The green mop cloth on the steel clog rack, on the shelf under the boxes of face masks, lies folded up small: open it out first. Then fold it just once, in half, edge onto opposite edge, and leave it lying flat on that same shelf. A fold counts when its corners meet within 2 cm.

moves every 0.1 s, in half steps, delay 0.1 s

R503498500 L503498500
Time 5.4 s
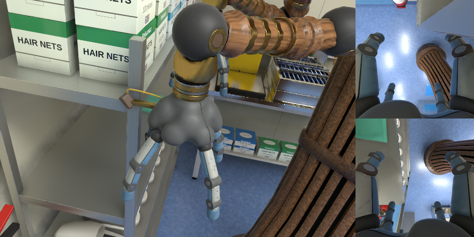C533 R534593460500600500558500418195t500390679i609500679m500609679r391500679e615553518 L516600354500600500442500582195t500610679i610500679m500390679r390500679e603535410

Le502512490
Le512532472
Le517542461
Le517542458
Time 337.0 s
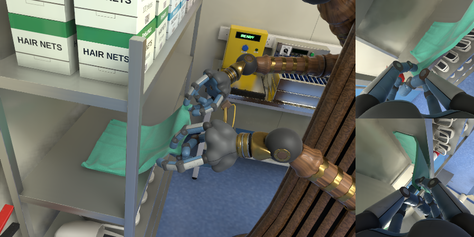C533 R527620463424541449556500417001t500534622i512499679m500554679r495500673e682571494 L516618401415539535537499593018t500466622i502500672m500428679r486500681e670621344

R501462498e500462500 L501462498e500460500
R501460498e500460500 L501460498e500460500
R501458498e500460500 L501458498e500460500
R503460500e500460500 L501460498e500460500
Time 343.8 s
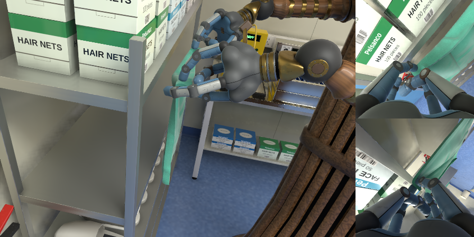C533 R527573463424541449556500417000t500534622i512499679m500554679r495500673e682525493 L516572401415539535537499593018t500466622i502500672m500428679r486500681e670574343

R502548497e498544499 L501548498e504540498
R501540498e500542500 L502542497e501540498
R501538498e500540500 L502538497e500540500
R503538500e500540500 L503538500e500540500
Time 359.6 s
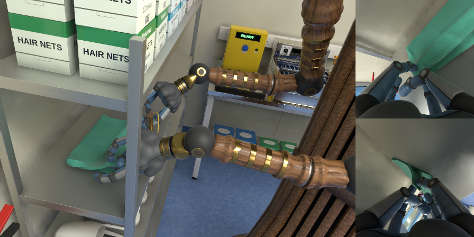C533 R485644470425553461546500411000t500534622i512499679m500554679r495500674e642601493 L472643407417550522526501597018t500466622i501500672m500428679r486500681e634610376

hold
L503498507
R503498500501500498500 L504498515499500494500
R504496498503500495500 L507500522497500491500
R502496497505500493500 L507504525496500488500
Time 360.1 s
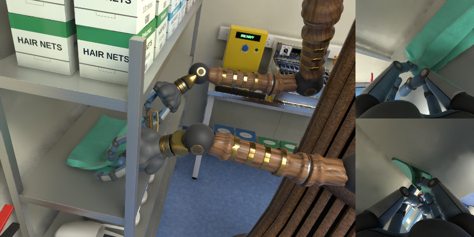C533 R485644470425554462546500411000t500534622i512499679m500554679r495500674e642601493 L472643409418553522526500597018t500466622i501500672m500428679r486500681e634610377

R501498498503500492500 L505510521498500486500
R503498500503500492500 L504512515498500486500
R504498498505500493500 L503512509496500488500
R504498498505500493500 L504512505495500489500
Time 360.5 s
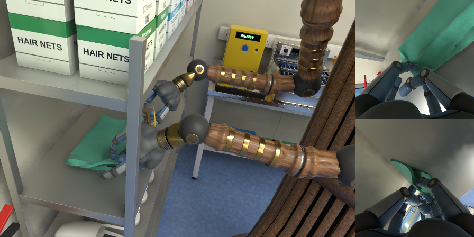C533 R485644470429560464546500411001t500534622i512499679m500554679r495500674e639602492 L473647413424562520526500597018t500466622i501500671m500428679r486500681e629607382

L505510503499500492500
R503498500502500497500 L504508501499500494500
L504506498
hold
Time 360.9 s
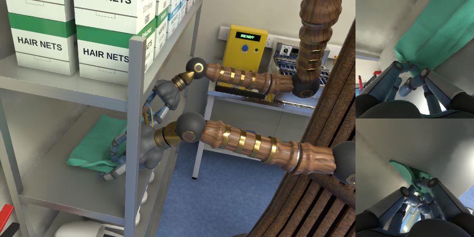C533 R485645470431563465545500411000t500534622i512499679m500554679r495500674e638603492 L473649414427566519526500597018t500466622i501500671m500428679r486500681e628606383

hold
Lr507500497
Lr505500497
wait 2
Lr508500496
Lr512500494
Lr516500492
Lr517500490
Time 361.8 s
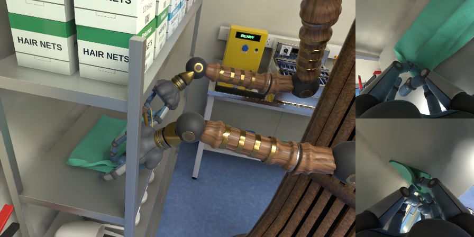C533 R485645470431563465546500411000t500534622i512499679m500554679r495500674e638603492 L473649414427566519526500597018t500466622i501500671m500428679r486500681e628606383

Lr509500495
Lr506500497
Lr504500498
hold
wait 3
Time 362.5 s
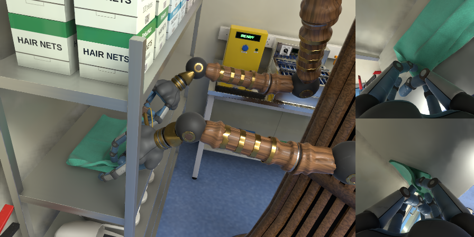C533 R485645470431563465546500411000t500534622i512499679m500554679r495500674e638603492 L473649414427566519526500597018t500466622i502500671m500428679r486500681e628606383

hold
hold
hold
hold
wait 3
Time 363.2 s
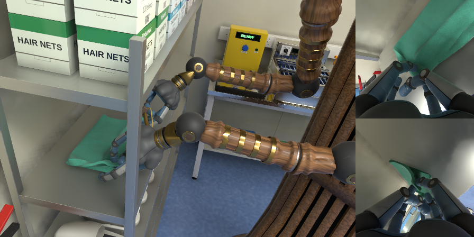C533 R485645470431563465546500411000t500534622i512499679m500554679r495500674e638603492 L473649414427566519526500597018t500466622i502500671m500428679r486500681e628606383

hold
L502498497
L502498494
R504498498 L502498490
L502498487
R504498498 L500498486
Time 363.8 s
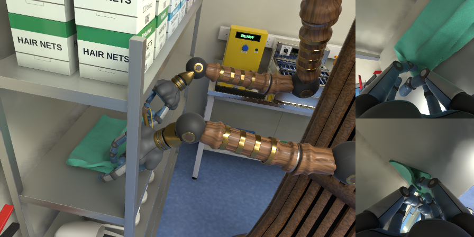C533 R485645469431563465546500411000t500534622i512499679m500554679r495500674e638603492 L473649412427566519526501597018t500466622i501500671m500428679r486500681e628607382

L500498486
R502498497 L502498487
L502500487
R502498497 L502498487
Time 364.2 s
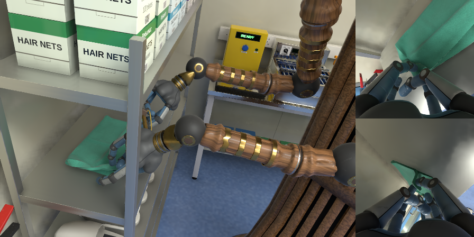C533 R485645469431563465546500411001t500534622i512499679m500554679r495500674e638603492 L473649410427566519526500597018t500466622i501500671m500428679r486500681e628607381

R505498496 L502498487r507500496
R503498495 L500498486r508500496
R502500497 L502498487
Re495506494 L502498490r508500496
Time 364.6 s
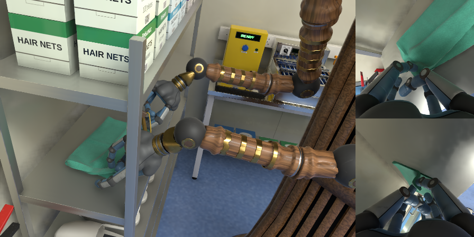C533 R485645468431563465546500411000t500534622i512499679m500554679r495500674e638603492 L473649406427566519526500597018t500466622i501500671m500428679r486500681e628607380

R504498498 L502498494r507500496
Lr511500494
Lr515500492
Lr517500490
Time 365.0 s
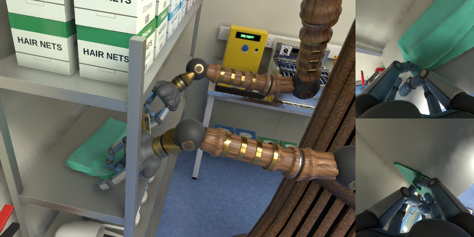C533 R485645468431563465546500411000t500534622i512499679m500554679r495500674e639603491 L473649405427566519526500597018t500466622i502500671m500428679r486500681e628607380

hold
Lr510500495
Lr506500497
Lr505500498
Lr505500498
Lr506500497
hold
Lr505500498
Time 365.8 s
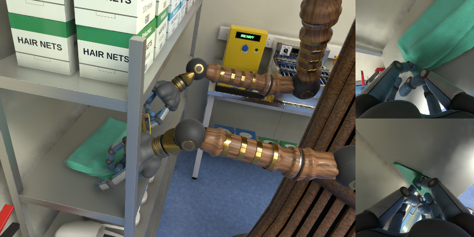C533 R485645468431563465546500411000t500534622i512499679m500554679r495500674e639603491 L473649405427566519526500597018t500466622i502500671m500428679r486500681e628607380

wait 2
R506498495
R511500488500500497500
R517502483501502496500
R519504479503502495500
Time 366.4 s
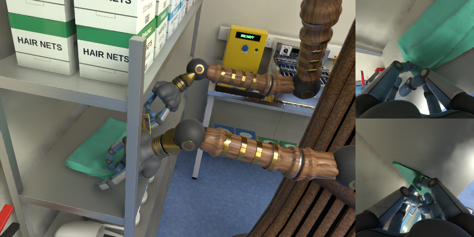C533 R486645467431564465545500411000t500534622i512499679m500554679r495500674e640603490 L472649405427566519526500597018t500466622i502500672m500428679r486500681e628607380

R520506478505502493500
R519510479503504492500
R515512486503504492500
R510512492503502495500
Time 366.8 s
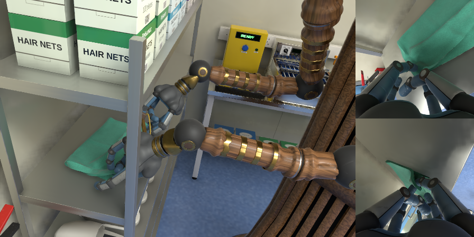C533 R490648462434568468543500410001t500534622i512499679m500554679r495500674e641603489 L473649405427566519526500597018t500466622i502500672m500428679r486500681e628607380

R505510496502500497500
R504508498
R504504498501500498500
R504502498501500498500
